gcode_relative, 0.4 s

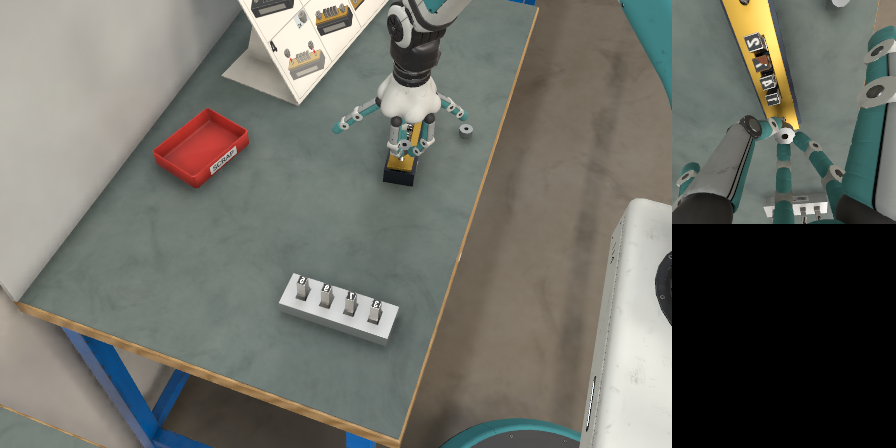R 483 -368 940, 0 0 -100, -48 88 1, 21, tips 0 -18 149, 113 -36 129, 12 15 149, -11 15 149, -113 -37 129. Base. Camera 305 443 1783, 21 -57 -80, -94 -35 0

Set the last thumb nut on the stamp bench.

G91 G1 X-6.2 Y-1.6 Z8.7 A0.1 B-0.1 C-14.8 S5.9
